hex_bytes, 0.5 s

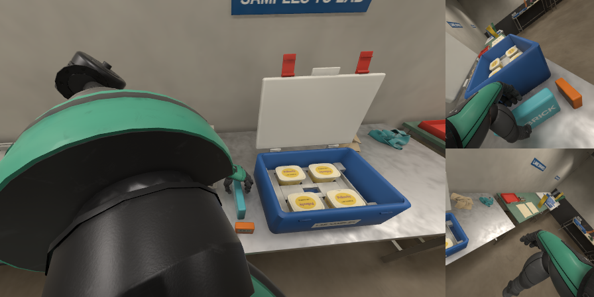R 575 -37 -16, 0 100 0, 88 0 47, 96, tips 15 -12 123, 21 106 124, 4 106 125, -13 107 122, -28 104 102. L 55 539 333, 11 99 -10, -99 11 -2, 54, tips 15 -12 124, 21 -82 125, 4 -81 125, -12 -82 121, -27 -84 109. Base. Head 62 42. Camera 1448, -1 67 74, 100 2 0

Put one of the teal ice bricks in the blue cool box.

8008008008008008000008008008008008008008008008008008008008008008008127E375E69B7FF7936EA800800800800800800800800800800800800800800800800800800800800
